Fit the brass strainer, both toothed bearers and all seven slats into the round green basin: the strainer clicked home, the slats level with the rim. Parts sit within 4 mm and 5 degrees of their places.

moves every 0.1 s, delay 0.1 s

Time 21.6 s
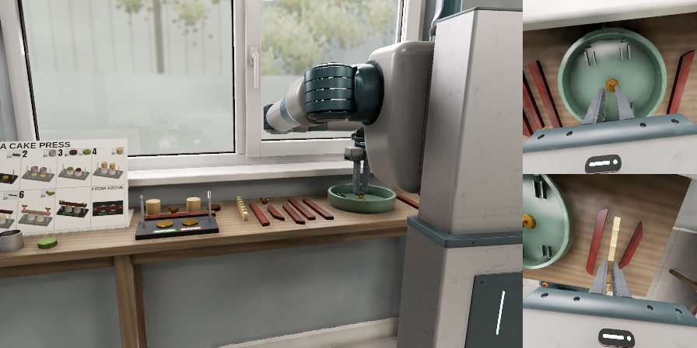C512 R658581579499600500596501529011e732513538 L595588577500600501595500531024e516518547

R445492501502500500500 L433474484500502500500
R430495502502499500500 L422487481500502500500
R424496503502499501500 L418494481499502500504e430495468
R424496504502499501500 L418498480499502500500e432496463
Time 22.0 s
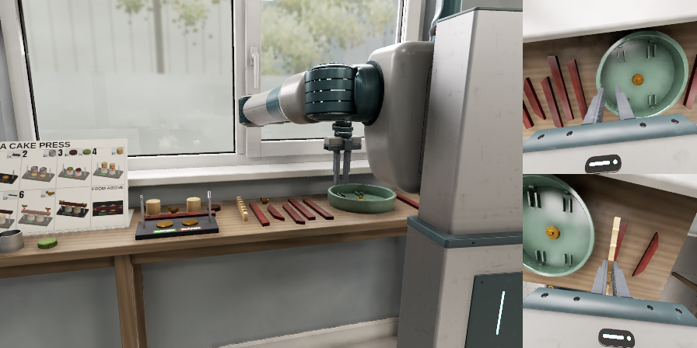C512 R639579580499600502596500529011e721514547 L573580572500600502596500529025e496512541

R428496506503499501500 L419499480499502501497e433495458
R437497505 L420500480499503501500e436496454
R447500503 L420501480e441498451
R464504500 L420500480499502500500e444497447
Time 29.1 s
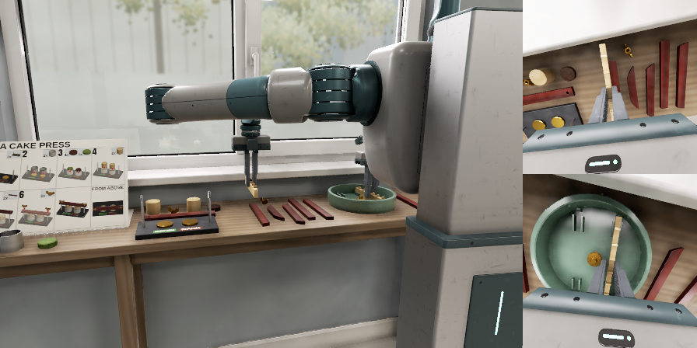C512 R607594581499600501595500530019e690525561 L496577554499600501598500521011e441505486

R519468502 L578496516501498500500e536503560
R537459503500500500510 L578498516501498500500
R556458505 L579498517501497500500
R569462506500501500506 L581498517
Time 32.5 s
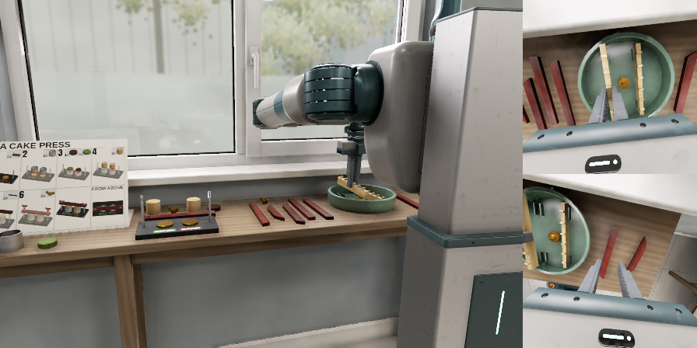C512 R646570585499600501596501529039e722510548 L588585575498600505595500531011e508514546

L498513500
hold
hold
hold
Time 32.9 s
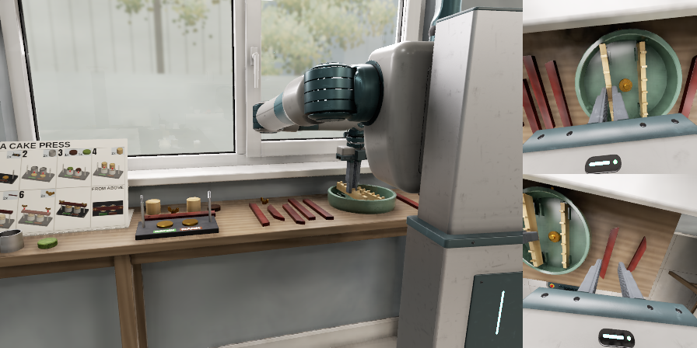C512 R646570585499600501596501529039e722510548 L587589576498600505595500531011e508517545

L500503499
L500506499500501500500e503501501
L500507497
L500506496
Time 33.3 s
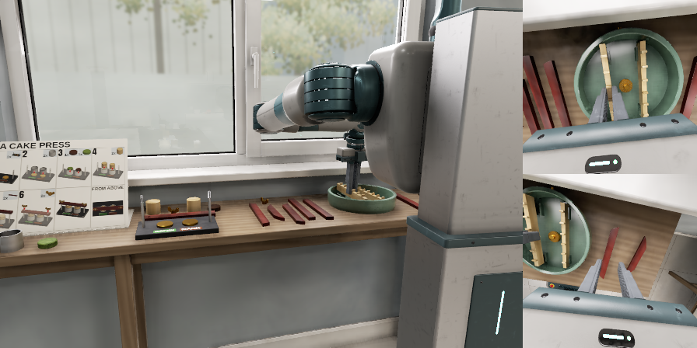C512 R646570585499600501596501529039e722510548 L587591576498600505595500531011e508517545

L500506496499500500500
R499499498 L500507497498500500500
L499508498497500499500
L499508499497500499500
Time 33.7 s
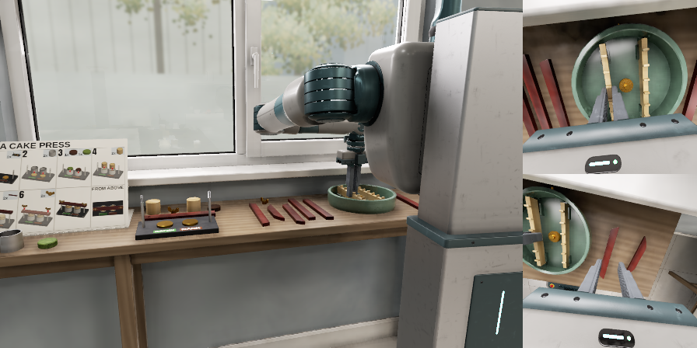C512 R646570585499600501596501529039e722510548 L588593575498600504595501531011e508519545

L499505499497500499500
hold
L499500499
hold
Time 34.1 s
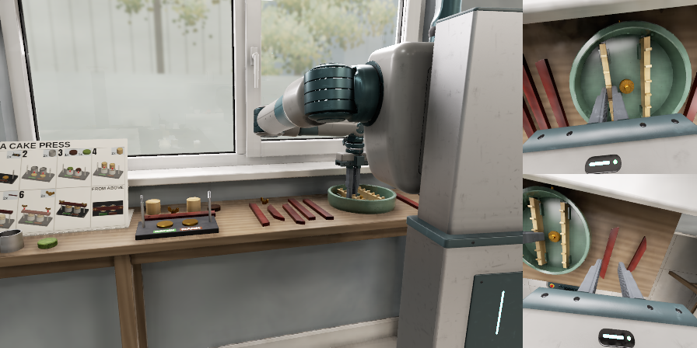C512 R646570585499600501596501529039e722510548 L588595575499600500595501531011e509520545

hold
L499499499500500500515
L499499499500500500508
hold
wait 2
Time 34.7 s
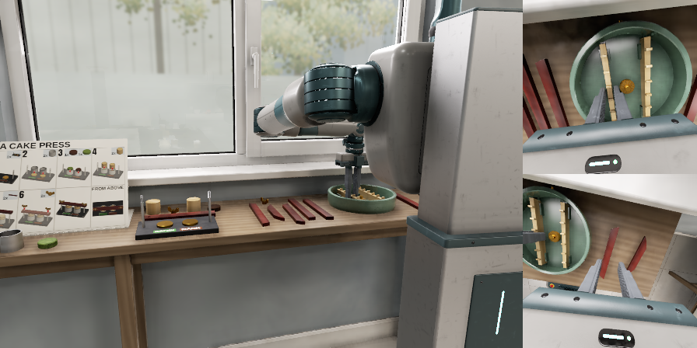C512 R646570585499600501596501529039e722510548 L587595575499600500595501531019e509520545

hold
L499495498
L499488498
L492479495500500500505
L479472491500501500500
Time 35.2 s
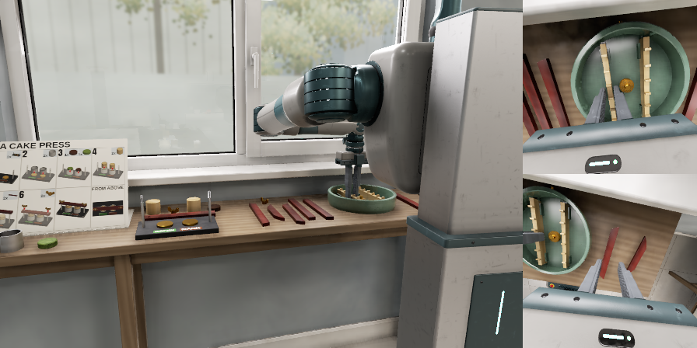C512 R646570585499600501596501529039e722510548 L587593575499600500595501531020e508520545

L461473485500502500500
L445480480e448487481
L434490478500502500504e439491473
L429497477500503500500e437495467
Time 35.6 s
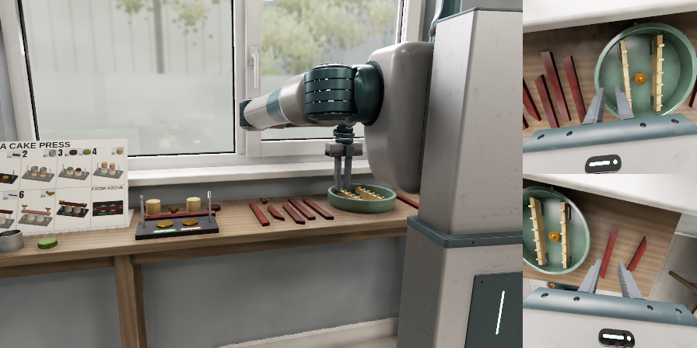C512 R646570585499600501596501529039e722510548 L574585570499600501596500529028e497515541

L429500478499503500503e438496463
L431501478499503500500
L439500479
L449501481
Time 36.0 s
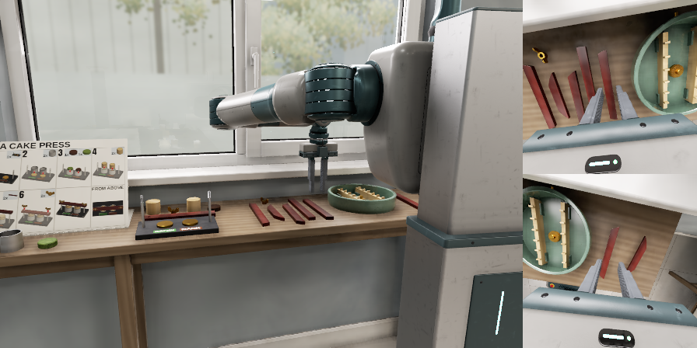C512 R646570585499600501596501529039e722510548 L550585562500600501597500526031e475513529

L464504486499501501500
L479508492
L491508496500501501505
L497505499
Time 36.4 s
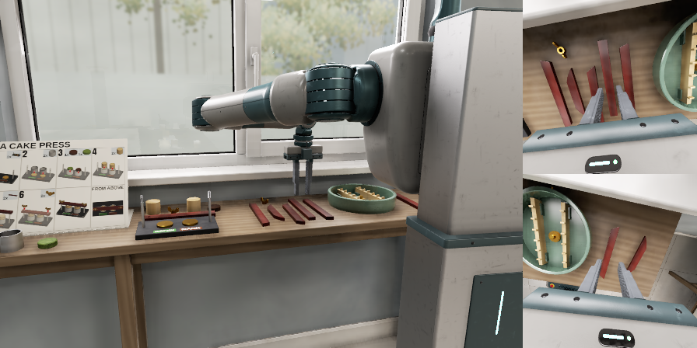C512 R646570585499600501596500529039e722510548 L538587558499600500597500524031e464513519

hold
L500500499500500500497
hold
hold
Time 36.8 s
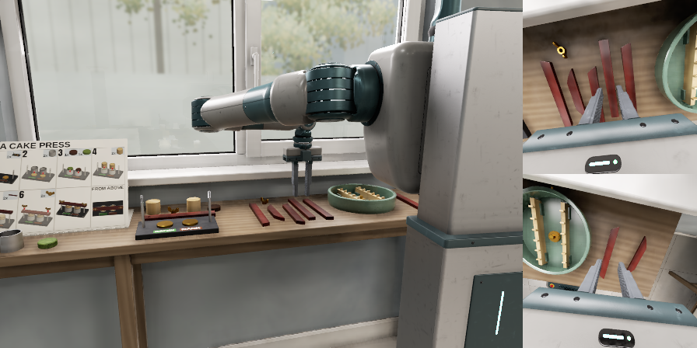C512 R646570585499600501596500529039e722510548 L538588558499600501597501524033e463514518

hold
hold
hold
hold
L501499500
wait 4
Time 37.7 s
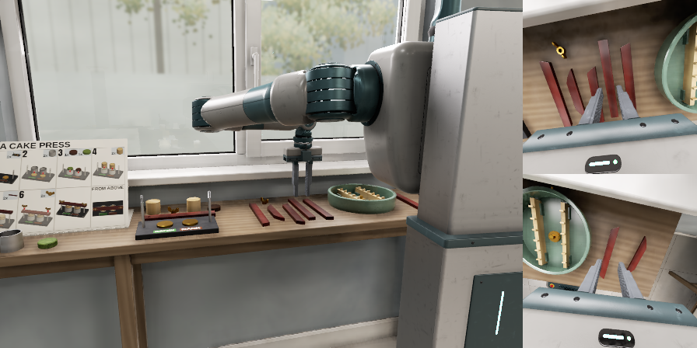C512 R646570585499600501596500529039e722510548 L538588558499600501597501524033e464514518

L500508499
L500518499
L500527499
L500530499
L499524499
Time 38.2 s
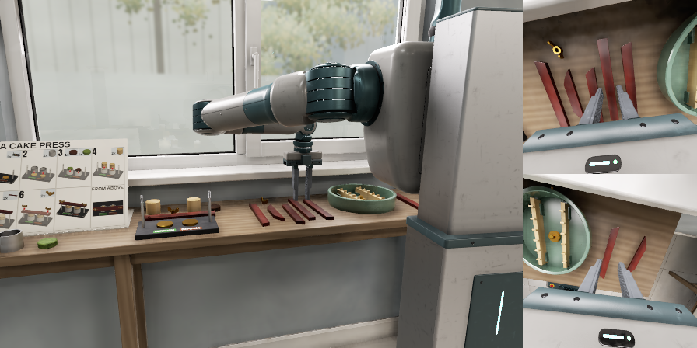C512 R646570585499600501596500529039e722510548 L538593558499600501597501524033e464517518

L499516499
hold
hold
hold
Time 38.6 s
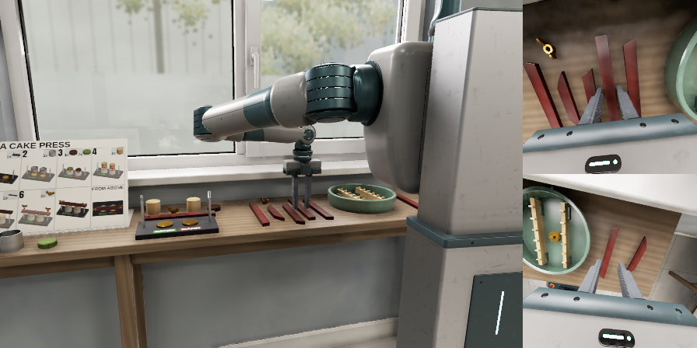C512 R646570585499600501596500529039e722510548 L538600558499600500597501524033e464521518

L500500499500499500467
hold
hold
hold
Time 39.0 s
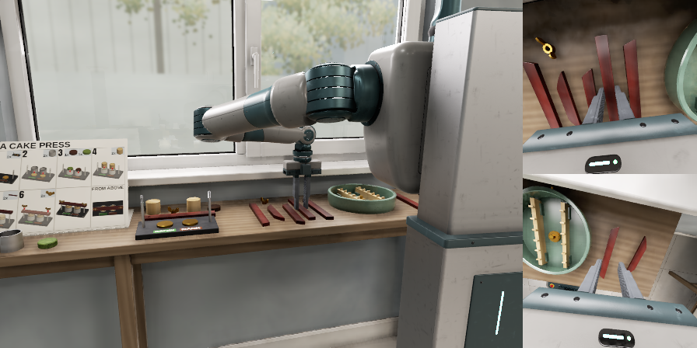C512 R646570585499600501596500529039e722510548 L538600558499600501597501525024e465521518

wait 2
L500498499
L500493500
L500485500e500489503
L500472500
L501462500
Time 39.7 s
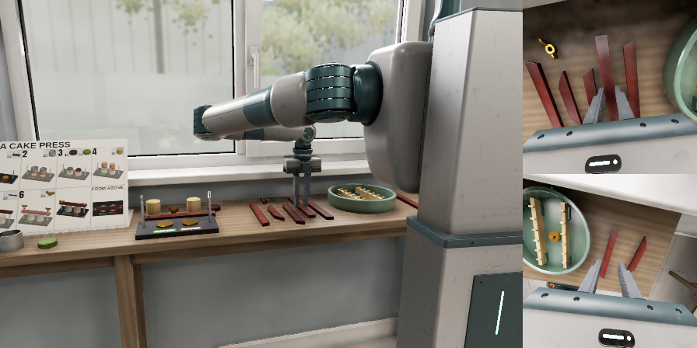C512 R646570585499600501596500529039e722510548 L538597559499600501597501525024e464520518

L501463500
L500470500
L499483499
hold
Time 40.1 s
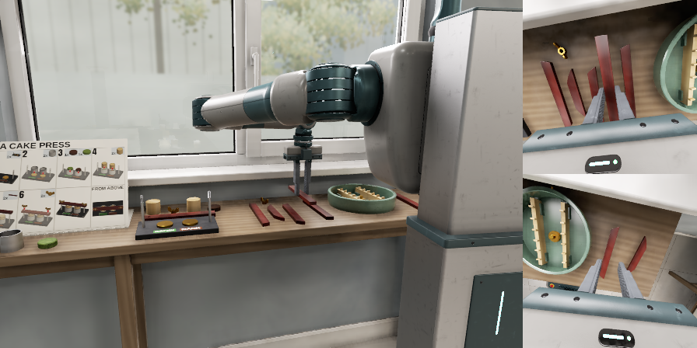C512 R646570585499600501596500529039e722510548 L538586559499600501597501525024e464513519

L500497499
hold
hold
hold
L504493500500503500500
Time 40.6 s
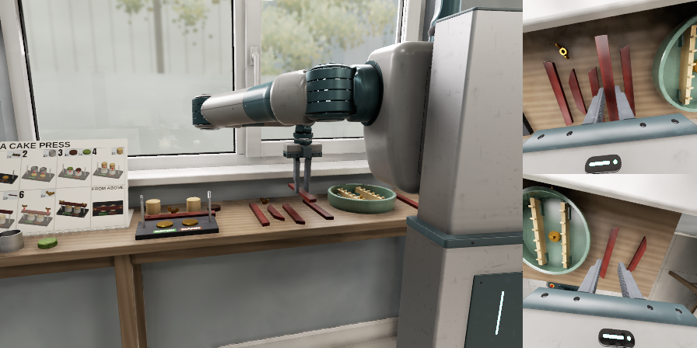C512 R646570585499600501596500529039e722510548 L538585559499600500597501525024e464512519

L510486502500508500500
L525483507499518499500
L539486511497528499500
L551491514496536498500
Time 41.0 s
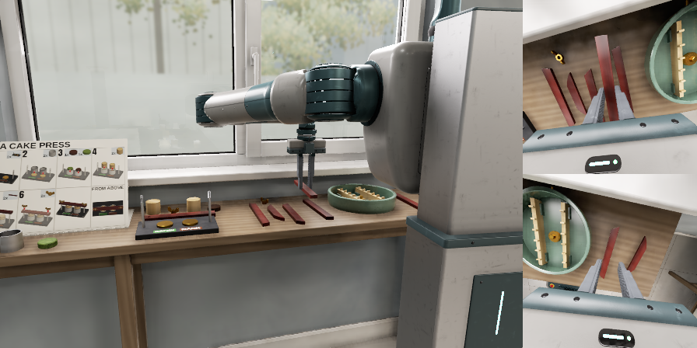C512 R646570585499600501596500529039e722510548 L543581560500600500599500512024e466510521

L555495516497539498500e548498536
L557497517497541497500e550498534
L557498517498541496500e551499531
L558498517498541495500
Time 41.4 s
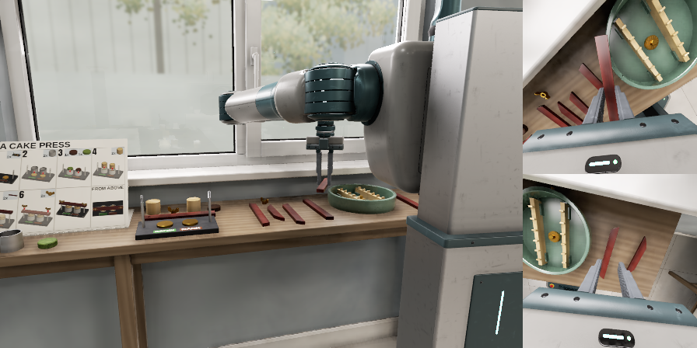C512 R646570585499600501596500529039e722510548 L562579567501600494594497466024e482509534

L558498517498541495500
L557499518498541495500
L555500518498541494500
L552504517498539494500
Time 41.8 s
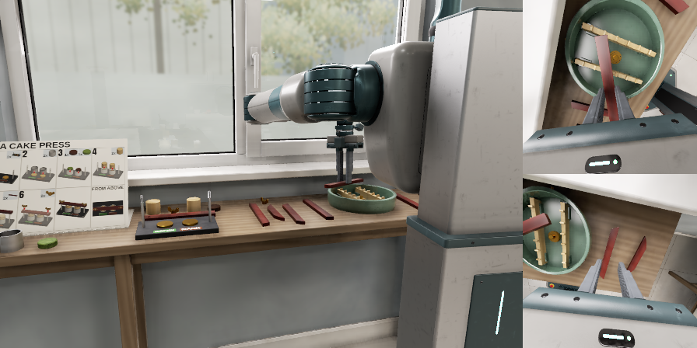C512 R646570585499600501596500529039e722510548 L582579573503599490566490426024e501510543

L547507514499535494500
L533513508500524495500
L518516503501513497500
L506513501
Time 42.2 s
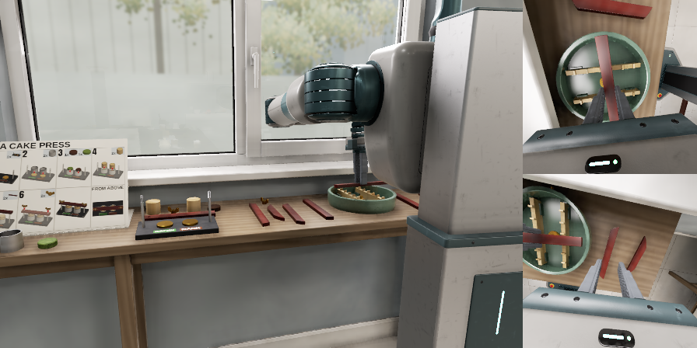C512 R646570585499600501596501529039e722510548 L597583578504599486534485407024e518513548

L501506500
hold
hold
L499499499500501500500
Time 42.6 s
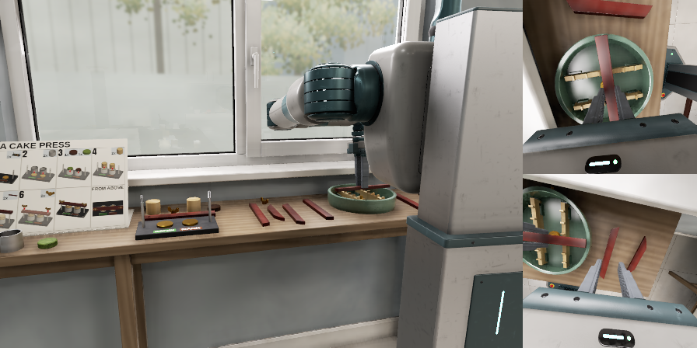C512 R646570585499600501596501529039e722510548 L598585578505599487531486406024e519515548

hold
hold
hold
L497502499500499500500e500500500
L496505499e500501500
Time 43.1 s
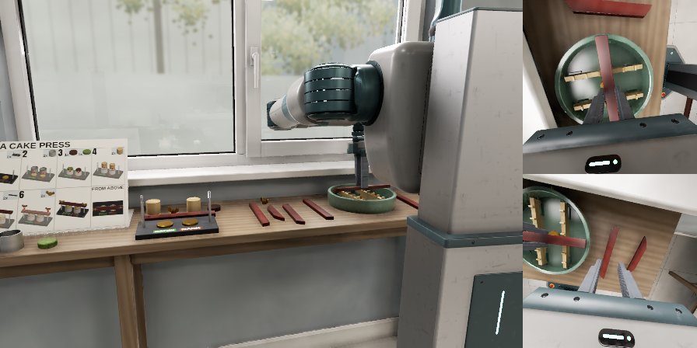C512 R646570585499600501596501529039e722510548 L598585578505599487530486406024e519515548

L495508499
L497508500
L498507500
L498504501
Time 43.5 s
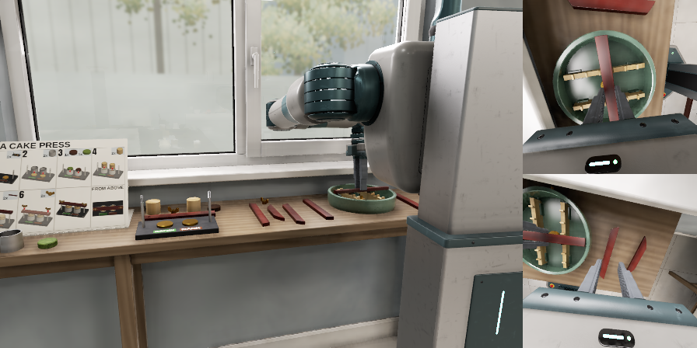C512 R646570585499600501596501529039e722510548 L597588578505599486531486406024e519516548

L498501502
L498500503502500500500
L498500502505500501500
L498502500509500503500
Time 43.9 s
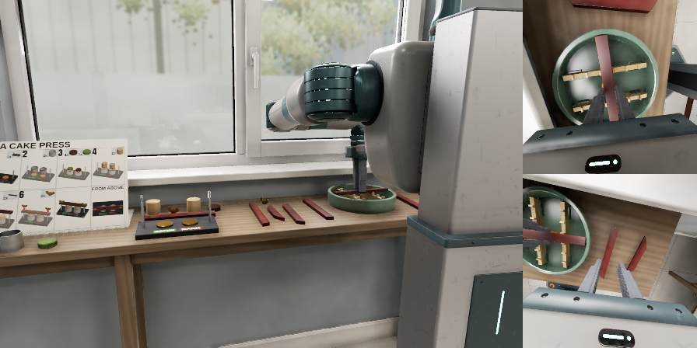C512 R646570585499600501596501529039e722510548 L596589579505599486531486406024e519516548

L498503500511499504500
L498503499511499504500
hold
hold
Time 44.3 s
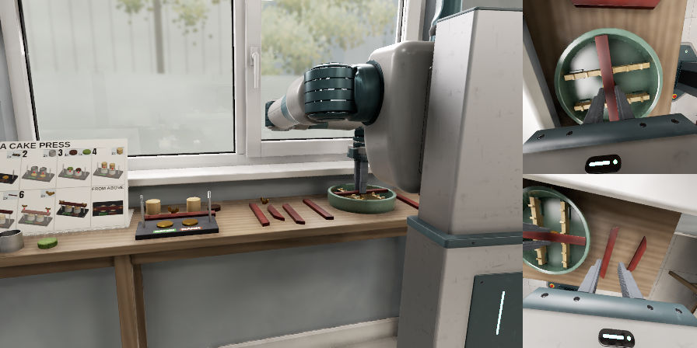C512 R646570585499600501596501529039e722510548 L596590579501600497531497405024e518515548

L499500500
L499500500501500500500
hold
hold
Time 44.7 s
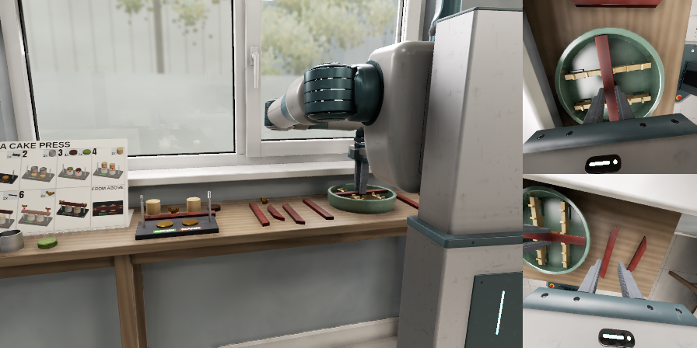C512 R646570585499600501596501529039e722510548 L596591579500600500531500405024e518515548

L499499500500499500515
L499499500500499500507
hold
L499499498
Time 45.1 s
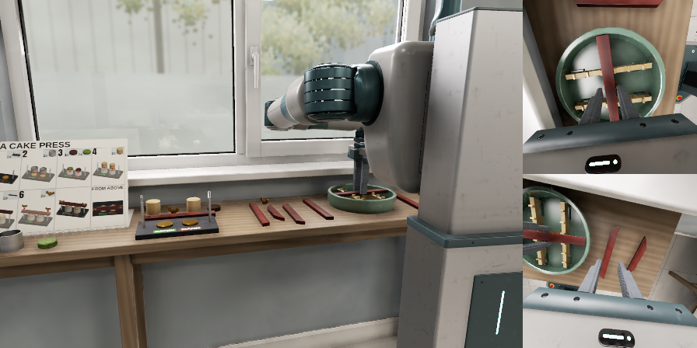C512 R646570585499600501596501529039e722510548 L596591579501600500531500405031e517515548

L499499498
hold
L499495499
L499487498
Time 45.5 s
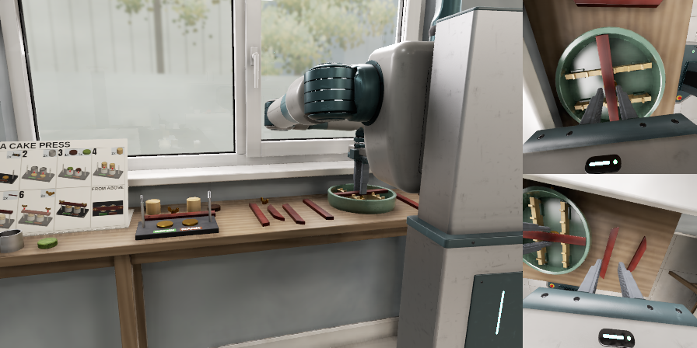C512 R646570585499600501596501529039e722510548 L596591579500600500532500405031e517515548

L490477497500498500500
L473469494500495500500
R495499498 L452469492500491500505e455481490
R486500495 L435474487500488500500e441484483
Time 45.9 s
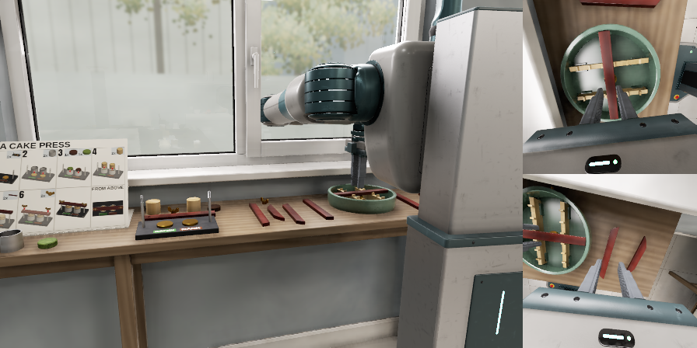C512 R646570585499600501596501529039e722510548 L591583578500600501535500406031e514512547

R470503491 L425481486500486500500e433487476
R452505485 L423486486500485500500e433492471
R437507480 L423490488499484500500e435493467
R427508478e442507531 L424492489499484500500
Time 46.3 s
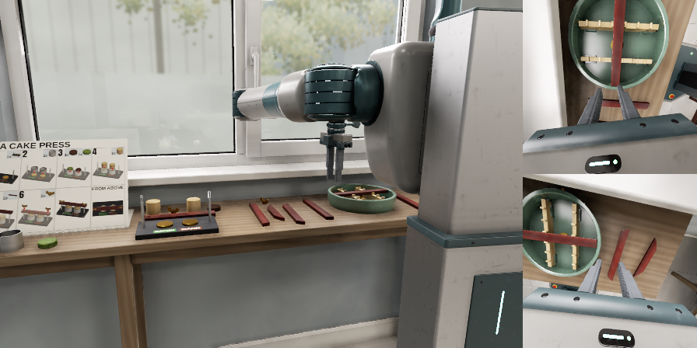C512 R635571582499600501596500529039e716511552 L566577574501600501550501413036e492507540

R423508477500501500500 L422494489499484500500
R422506477 L421494488500484501500
R423506476 L420495487500484501500
R423505476 L421495488500484501500
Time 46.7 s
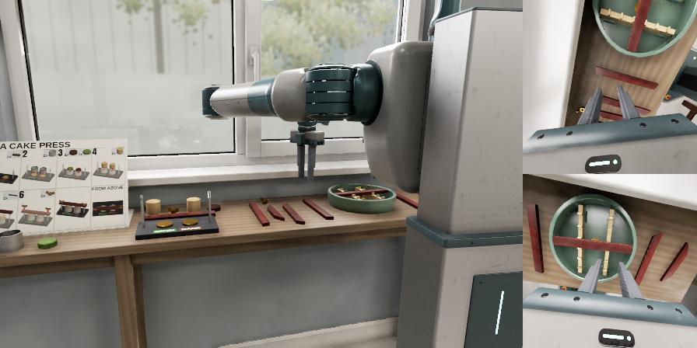C512 R609574574500600501596500528039e695514562 L539575570501600501566501425036e470505526

R422505476 L420494489499485500505
R420506476 L419491489499485500500
R421507476 L419490489500485500503e464493451
R423508476500501501500 L423492489500485501500e469493453
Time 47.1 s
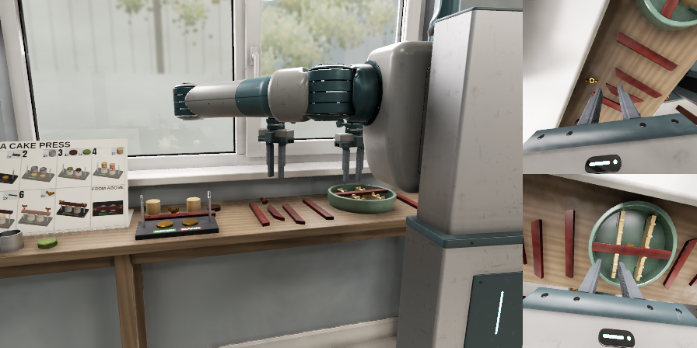C512 R582577566500600500596500528039e669516567 L512573566501600501578500438036e453504508

R430511478 L435494491500487501500e477494462
R439514482 L454494493500490501500
R454518487 L473496495500494501500
R473520493
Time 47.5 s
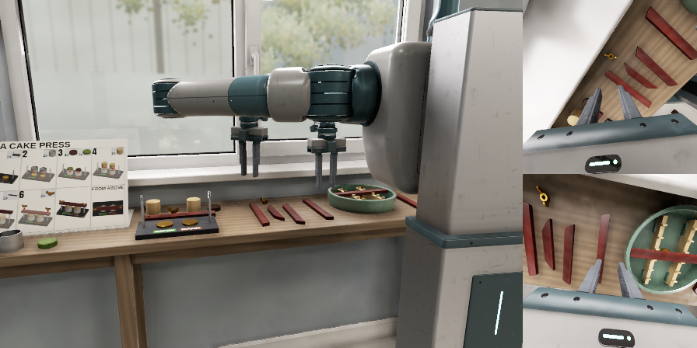C512 R558581559500600500596500527039e644519567 L490571563501600501587500450039e444502493

R488516497
R497510499
hold
hold
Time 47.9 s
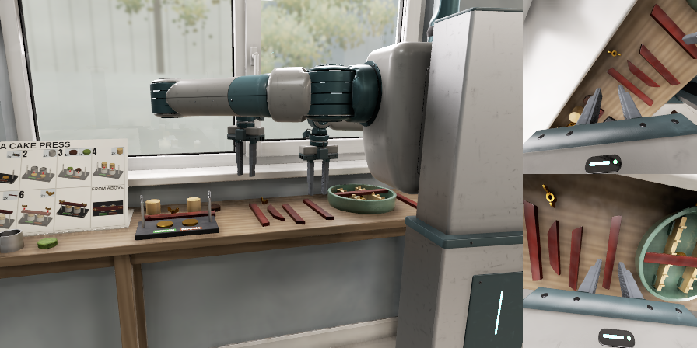C512 R552586558500600500596500527039e637522565 L488571563500600501587500451039e443501491

R501499499
hold
L501499499
hold
R502499499
R503499499 L502498499
hold
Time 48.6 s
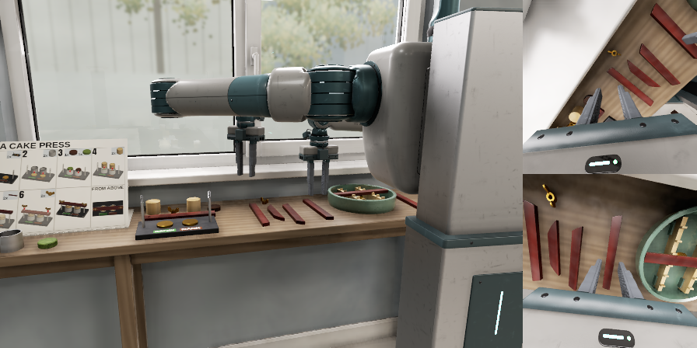C512 R552586558499600500596500527039e637522565 L488571563500600501587501451039e443501491

hold
hold
L501499499
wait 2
R500506500
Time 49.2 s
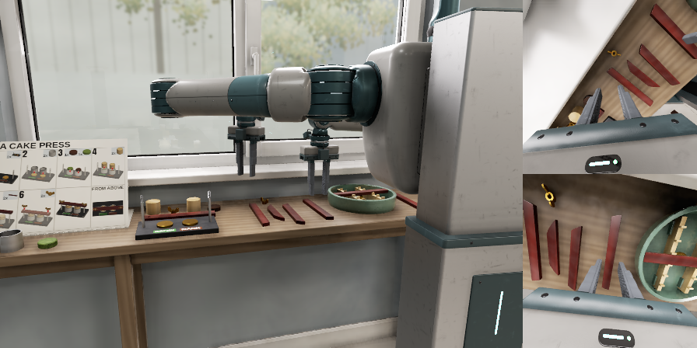C512 R553586558499600500596500527039e637522565 L488571563500600501587501451039e443501491

R499516501
R498526501
R498531501
R499527500
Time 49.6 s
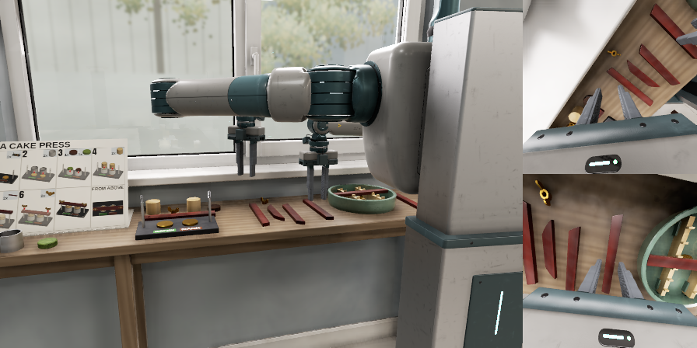C512 R552592558500600500596500527039e637525564 L488571563500600501587501451039e443501491

R502520499
R502510499
hold
hold
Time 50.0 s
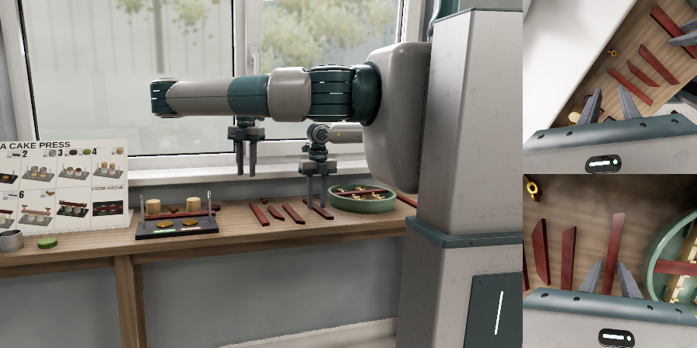C512 R552599558499600500596500527039e637529563 L488571563500600501587501451039e443501491

hold
R501499499500500500461
hold
hold
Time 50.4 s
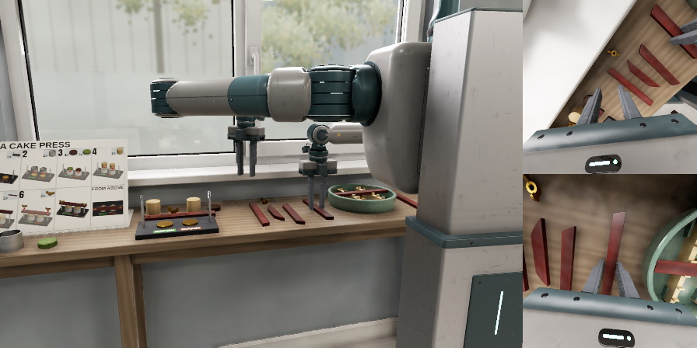C512 R552599558499600500596500527024e637529563 L488571563500600501587501451039e443501491

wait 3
R501496499
R501490499
R502481499
R502470498
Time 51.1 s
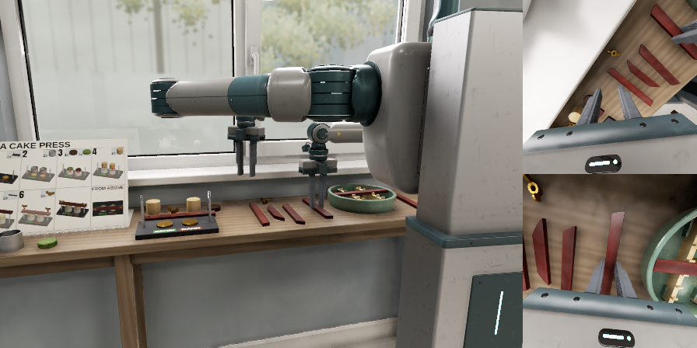C512 R552598558500600500596500527024e637529563 L488571563500600501587501451039e443501491

R502464498
R502467498
R502476498
R501486499
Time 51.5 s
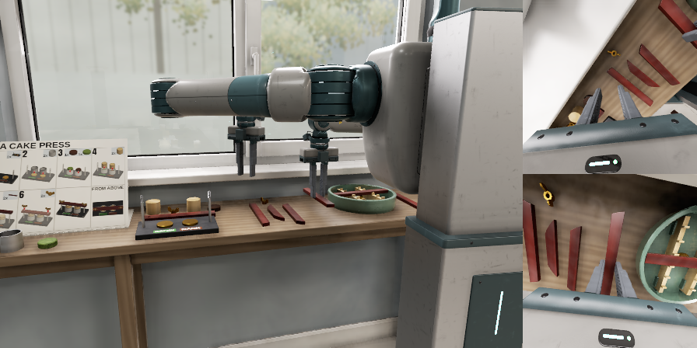C512 R553587558499600500596501527024e637523565 L488571563500600501587501451039e443501491

hold
hold
hold
R504493502500503500500
R509487505500508500500
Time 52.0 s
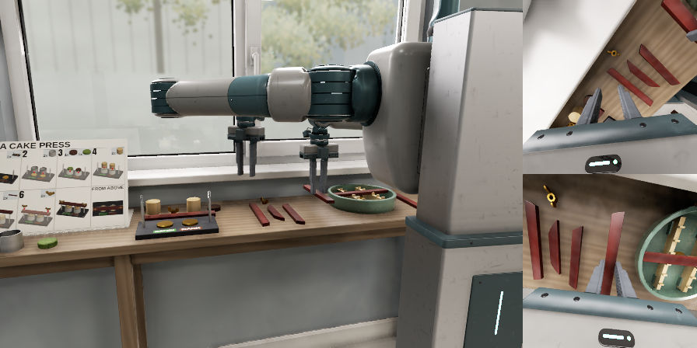C512 R553585558500600500596500527024e637521565 L488571563500600501587501451039e443501491

R519483511499519499500
R528485517498530499500
R536489522497537498500
R539493525496540498500
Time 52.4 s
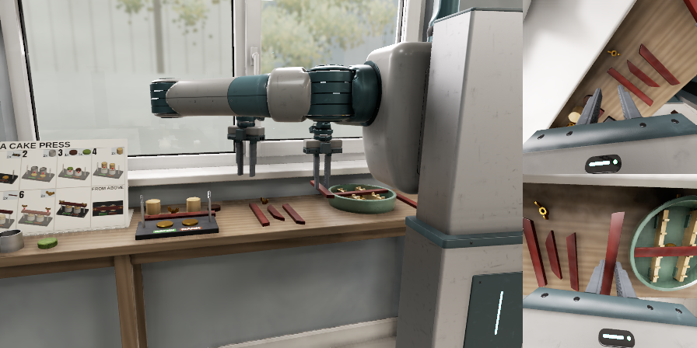C512 R558580561500600499600500508024e642519566 L488571563500600501587501451039e443501491

R541497525496541497500
R542499525497541496500e533507500
R542499525498541496500
R542498524498541495500
